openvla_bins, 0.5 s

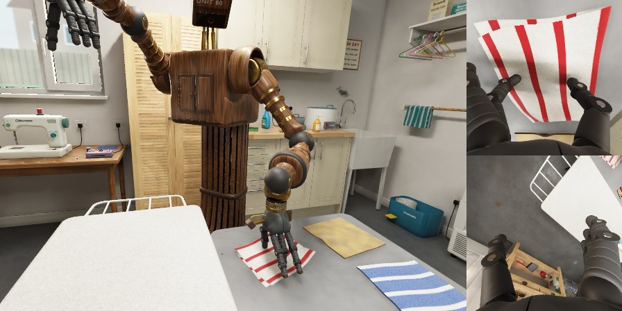R -401 -275 579, -3 97 24, 88 14 -45, 126, tips 0 -75 145, 23 74 147, 0 74 147, -23 74 147. L 120 297 727, -3 97 23, -36 -23 91, 78, tips 0 49 145, 23 -102 129, 0 -47 147, -23 -103 129. Camera 1220, 3 -97 -24

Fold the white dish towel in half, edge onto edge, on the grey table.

128 128 128 128 128 128 255 128 128 128 128 128 128 128 128 128 128 128 128 127 130 129 128 128 128 159 128 128 128 128 128 128 128 128 128 128 128 128
